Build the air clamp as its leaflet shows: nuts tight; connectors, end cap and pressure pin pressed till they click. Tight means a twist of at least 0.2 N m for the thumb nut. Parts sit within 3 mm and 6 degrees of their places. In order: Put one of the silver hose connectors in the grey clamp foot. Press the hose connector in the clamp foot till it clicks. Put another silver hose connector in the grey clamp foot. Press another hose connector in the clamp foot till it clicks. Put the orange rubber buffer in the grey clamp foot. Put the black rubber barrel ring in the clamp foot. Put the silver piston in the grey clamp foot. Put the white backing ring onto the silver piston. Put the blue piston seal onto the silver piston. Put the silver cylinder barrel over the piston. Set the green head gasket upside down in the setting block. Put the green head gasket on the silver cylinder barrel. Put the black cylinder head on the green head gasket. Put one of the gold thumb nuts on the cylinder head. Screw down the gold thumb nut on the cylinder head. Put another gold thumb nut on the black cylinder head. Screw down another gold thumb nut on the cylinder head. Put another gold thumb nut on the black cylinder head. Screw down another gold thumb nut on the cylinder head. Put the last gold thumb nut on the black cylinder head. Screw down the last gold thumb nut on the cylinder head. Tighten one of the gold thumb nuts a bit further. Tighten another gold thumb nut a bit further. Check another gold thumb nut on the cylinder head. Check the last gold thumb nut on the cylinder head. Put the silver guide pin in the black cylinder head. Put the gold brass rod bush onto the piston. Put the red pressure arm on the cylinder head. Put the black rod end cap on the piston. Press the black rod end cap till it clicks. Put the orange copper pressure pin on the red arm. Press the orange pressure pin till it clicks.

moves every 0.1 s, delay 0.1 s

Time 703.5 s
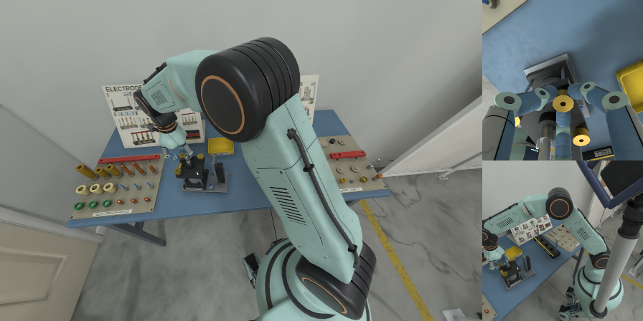C554 R440628346500600500580500560018t500484646i515507646m484510646e502529297 E476554

Rt500498500i502501500m498501500
Rt500496500i503502500m496502500
Rt500492499i506505499m493504500
Rt500492500i505506500m496502501
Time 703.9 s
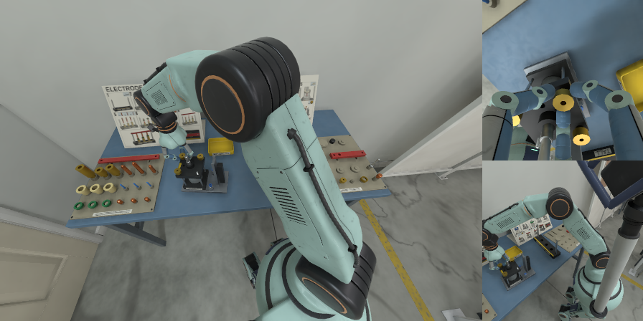C554 R440628346500600500580500560026t500480647i519508647m481512646e502529297 E476554

Rt500495500i503504500
R500500500500499500500t500499500m500499500
R500500500500483500500
R500500500500461500500
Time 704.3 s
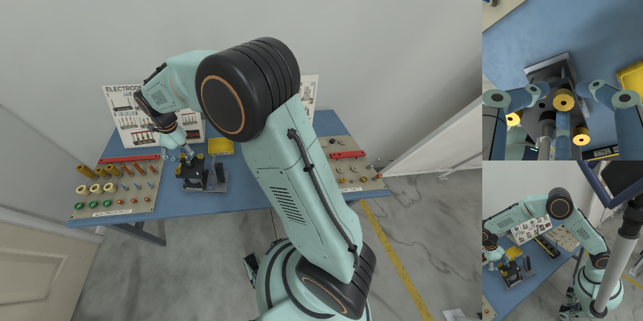C554 R440628346500600500578500563036t500474646i523513646m478513647e502529297 E476554

R500500500500449500500
R500500500500445500500
R500500500500445500500
R501500499500445500500
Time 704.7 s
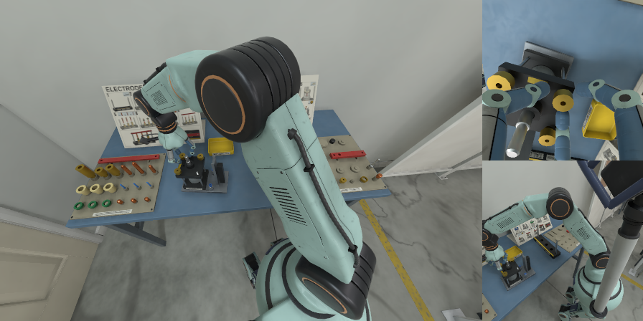C554 R440628346500600500513500599036t500474646i523513646m478513646e502529297 E476554

R501500499500462500500
R500500500500484500500
hold
hold
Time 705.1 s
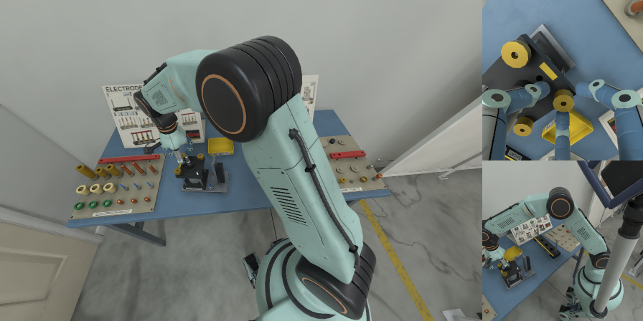C554 R440628346500600501468500595036t500474646i523513646m478513646e502529296 E476554

hold
hold
Rt500504500i496498500m504498500
hold
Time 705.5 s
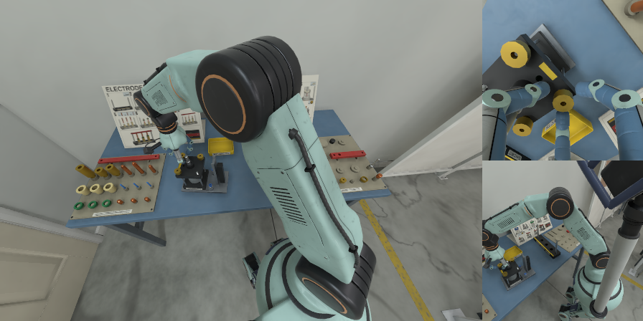C554 R440628346500600500468500595035t500474646i523513646m478513646e502529296 E476554

Rt500504500i496498500m504498500
Rt500504500i496498500m504498500
Rt500504500i496498500m504498500
Rt500504500i496497500m499500500
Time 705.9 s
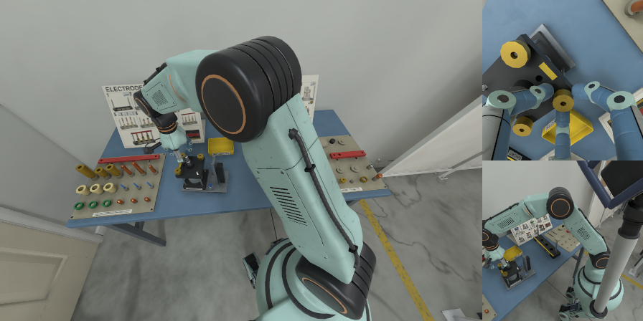C554 R440628346500600500468500595025t500480646i518510647m482511647e502529296 E476554

Rt500504500i496497500m499500500
Rt500501500i497498499m503498499
Rt500506497i491495495m511494495
Rt500509496i487493493m515491493
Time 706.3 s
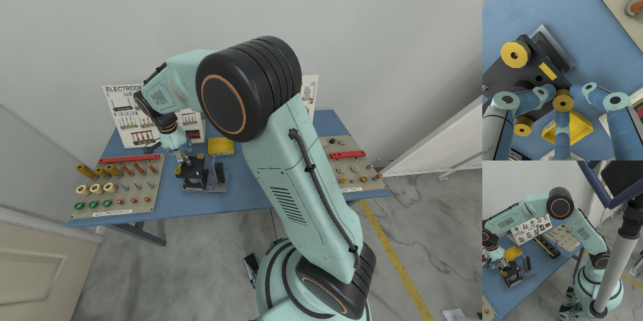C554 R440628346500600500468500595021t500482646i516509647m483510647e502529297 E476554

Rt500510495i486492492m516491492
hold
R500500500500501500500t500510495i486493492
R500500500500512500500i485493492
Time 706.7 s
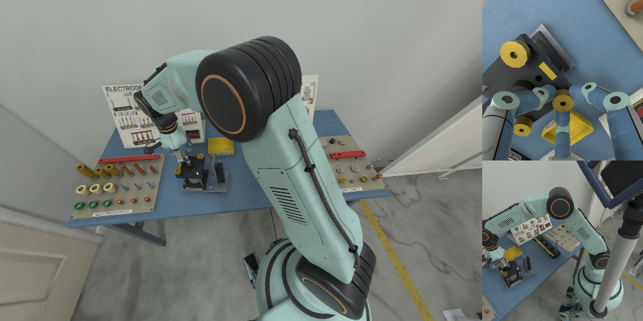C554 R440628346500600500469500595019t500483646i515508646m484510646e502529296 E476554

R500500500500527500500m515491492
R500500500500539500500t500511495
R500499500500548500500t500512494i483492491m517490491
R500499500500552500500t500513493i481491489m519489489
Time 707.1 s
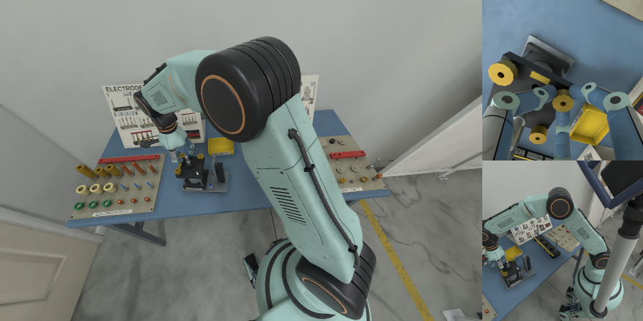C554 R440628346500600500513500599019t500483646i515508646m484510646e502529297 E476554

R500499500500552500500t500514493i480490488m520488488
R500499500500543500500
R500499500500531500500
R500499500500518500500m519488489
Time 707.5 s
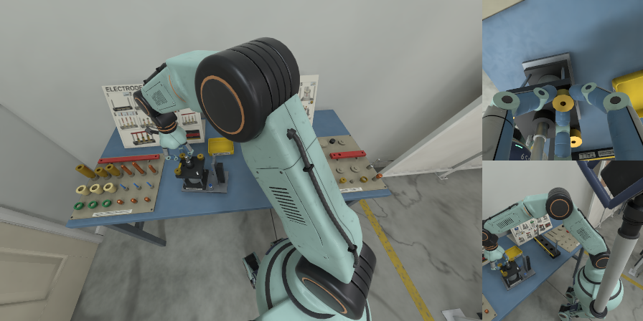C554 R440628346501600500577500564019t500483646i515509646m484509646e502530297 E476554

hold
hold
hold
hold
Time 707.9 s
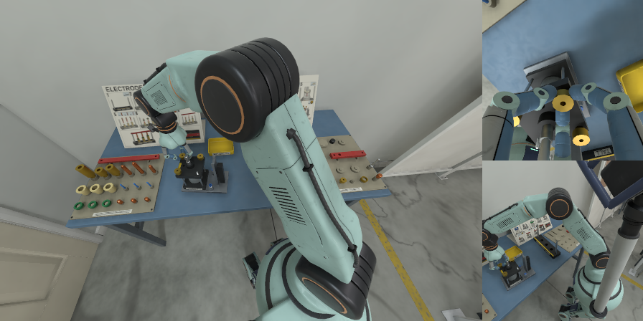C554 R440628346501600500580500560019t500483646i515509646m484509646e502530297 E476554

R500499499
R500498499
hold
hold
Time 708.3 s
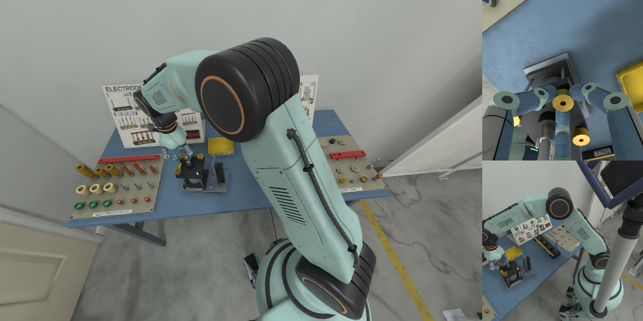C554 R440628346501600500580500560019t500483646i515509646m484509646e502530297 E476554

hold
Rt500513493i481490489m519489489
Rt500506497i491495495m509495495
Rt500499500i501500500m499500500
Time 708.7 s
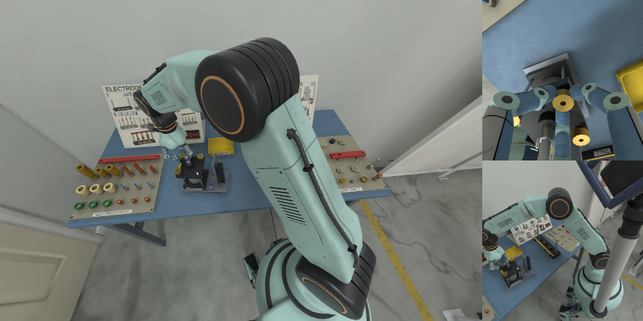C554 R440628346501600500580500560019t500483646i515509646m484509646e502530297 E476554

Rt500498500i502501500m498501500
Rt500496500i503502500m497502500
Rt500493500i505503500m495503500
Ri505503500
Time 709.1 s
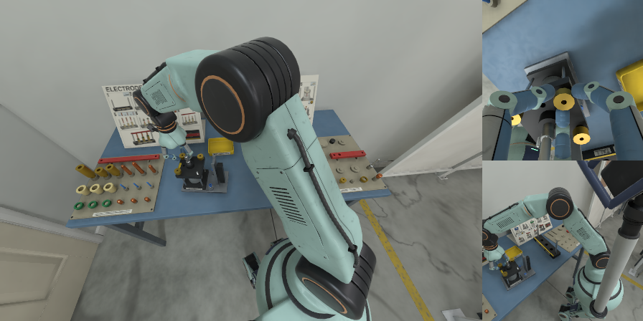C554 R440628346501600500580500560026t500480646i518511647m481511646e502529297 E476554

hold
Ri501501500
R501500500500486500500t500499501
R501500500500463500500
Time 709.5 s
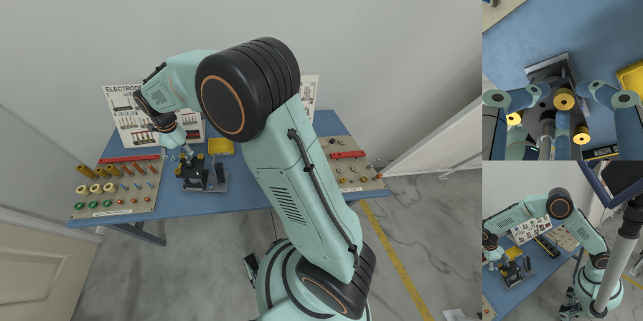C554 R440628346501600500578500562035t500475646i522513647m478513647e502529297 E476554

R500500500500449500500
R500500500500445500500
R500500500500445500500
R500500500500445500500
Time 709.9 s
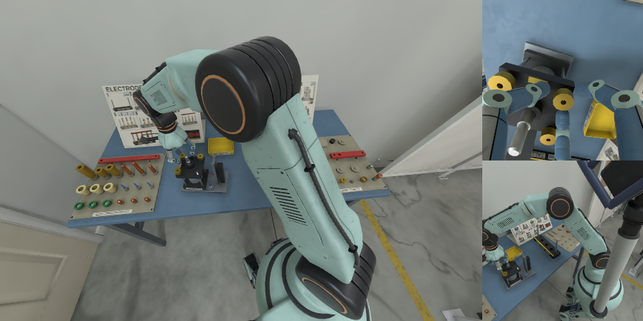C554 R440628346500600500515500599036t500474647i522513647m478513647e502529297 E476554

R500500500500459500500
R501500500499482500500
R501500500499496500500
hold
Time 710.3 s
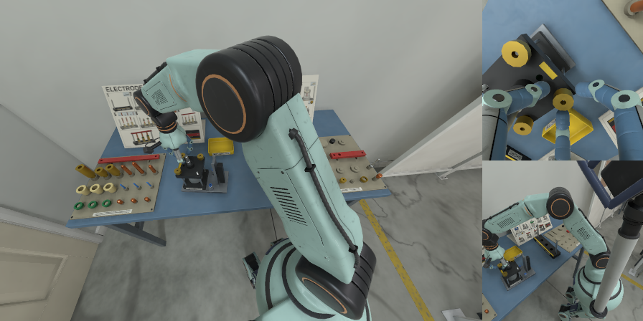C554 R441628346500600500468500595036t500474647i522513647m478513647e502529297 E476554

hold
hold
Rt500502500i499499500m501499500
Rt500506500i496497500m504497500
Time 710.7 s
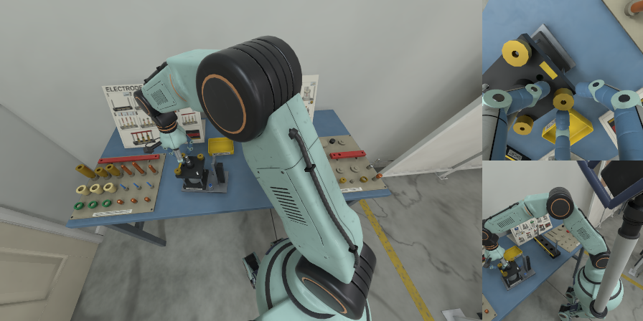C554 R441628346500600500468500595036t500474647i522513647m478513647e502529297 E476554

Ri496497500
Rt500506500i495497500m505498500
Rt500506500i495497500m505498500
Rt500506500i495497500m505498500
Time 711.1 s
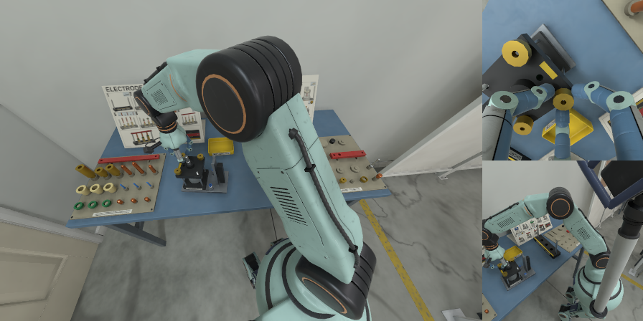C554 R440628346500600500468500595024t500481647i518510647m482510647e502529297 E476554

Rt500501499i499499499m501499499
Rt500507496i491495495m509495495
Rt500513493i484490490m516490491
R500500500500509500500t500517492i479488488m520488488
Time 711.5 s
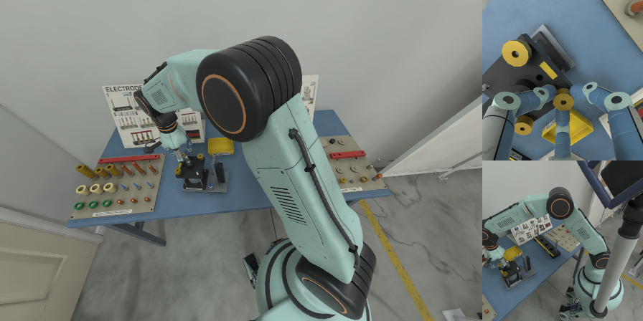C554 R440628346500600500468500595020t500483646i516509646m484509646e502529297 E476554

R499499500501522500500t500516492
R499499500501536500500
R500500501500546500500
R500500501500551500500
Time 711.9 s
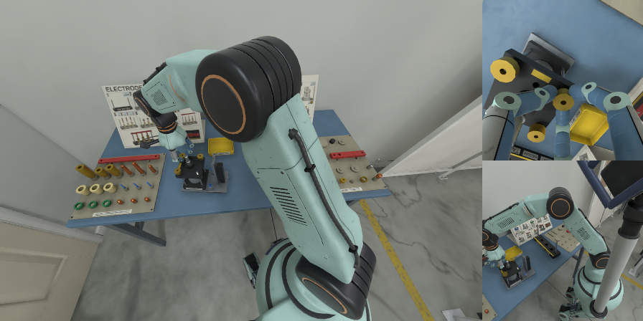C554 R440628346500600500518500598018t500484646i515508646m485509646e502529297 E476554

R500499500500552500500
R500499500500546500500
R500499500500536500500
R501499500501522500500
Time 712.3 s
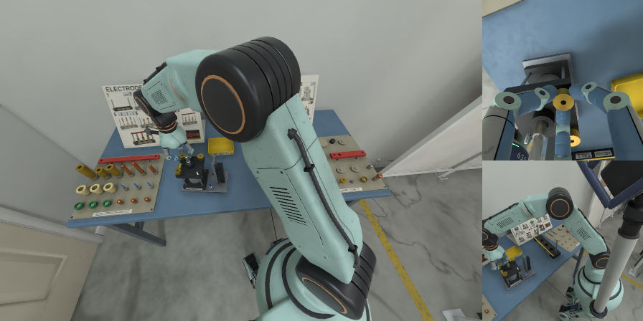C554 R440628346500600500572500570018t500484646i516508646m485509646e502529297 E476554

hold
R501499500500501500500
hold
hold
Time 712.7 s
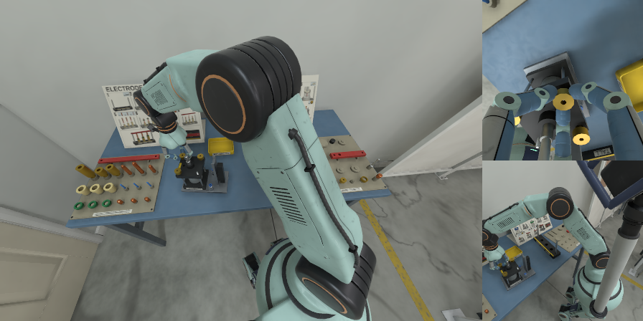C554 R440628346500600500580500560018t500484646i516508646m485509646e502529297 E476554

hold
Ri479490488m518488489
Ri480491489m517488490
Rt500507497i490495496m508494496
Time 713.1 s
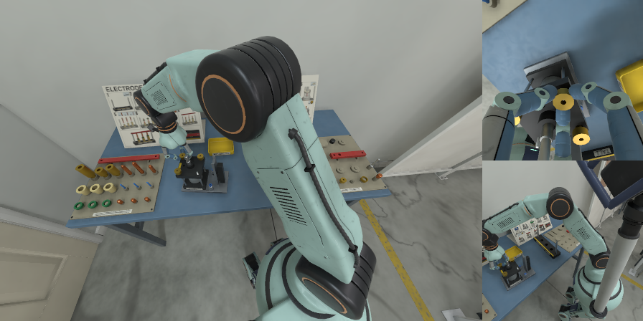C554 R440628346500600500580500560018t500484646i516508646m485509646e502529297 E476554

Rt500499500i501500500m500501500
Rt500498500i502501500m498501500
R500500500t500496500i503502500m497502500
Rt500493500i506504500m494504500
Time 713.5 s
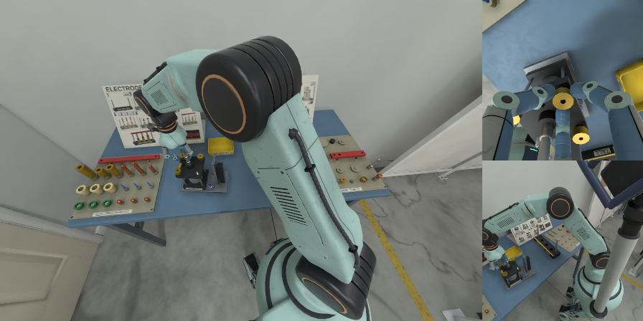C554 R440628346500600500580500560024t500481647i518509647m483510646e502529297 E476554

Rt500493500i505504500m495503500
Rt500496500i503502500
hold
R500500500500486500500
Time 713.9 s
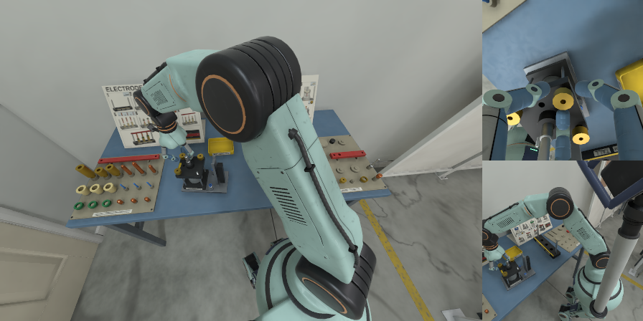C554 R440628346500600500580500560035t500474647i523512647m478513646e502529297 E476554

R500500500500463500500
R500500500500449500500
R500501500500446500500
R500501500500445500500
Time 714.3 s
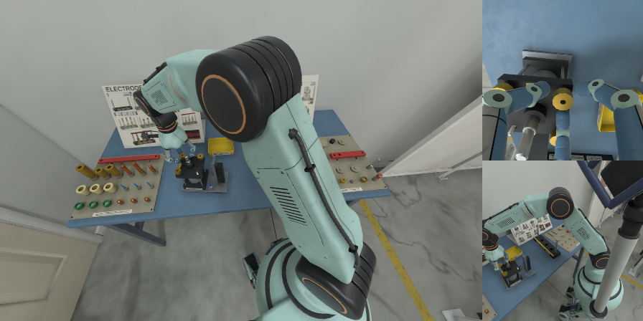C554 R440628346500600500535499594035t500474647i523512647m478513646e502529297 E476554

R501500500499445500500
R501499500499459500500
R500500500500482500500
R500500500
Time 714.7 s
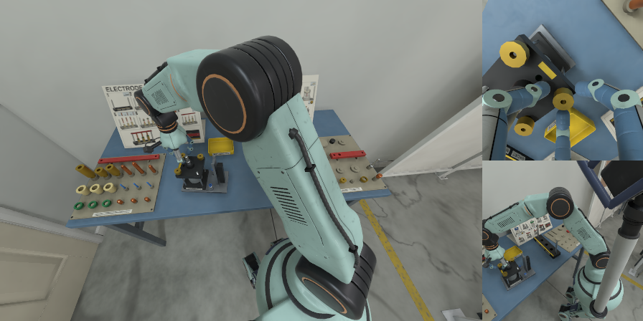C554 R441628346500600500469500595035t500474647i523512647m478513646e502529297 E476554

hold
hold
hold
hold
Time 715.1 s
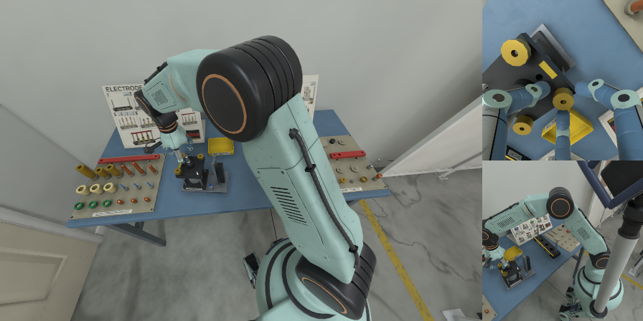C554 R441628346500600500468500595035t500474647i523512647m478513646e502529297 E476554

R500501500
hold
hold
hold
